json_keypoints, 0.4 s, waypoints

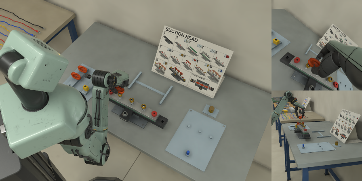R 364 336 199, 0 1 -100, 86 51 0, 12, tips 20 35 148, 20 79 150, 8 54 76, -13 52 67. Base. Camera 104 -464 1326, 24 54 -81, 89 -45 -4
{"arm": {"points": [364.4, 335.2, 318.9, 350.3, 327.7, 198.9, 378.1, 344.2, 199.0], "thumb": [19.5, 34.6, 148.4], "index": [20.4, 78.6, 149.7], "middle": [8.4, 53.7, 75.9], "ring": [-13.5, 51.9, 67.0]}, "base": [0.0, 0.0, 0.000]}

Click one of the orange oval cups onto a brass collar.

{"arm": {"points": [429.4, 245.5, 316.9, 421.1, 240.4, 196.9, 438.4, 250.5, 197.0], "thumb": [22.5, 58.9, 140.6], "index": [24.4, 56.2, 142.6], "middle": [8.3, 53.0, 76.5], "ring": [-13.4, 51.2, 67.6]}}
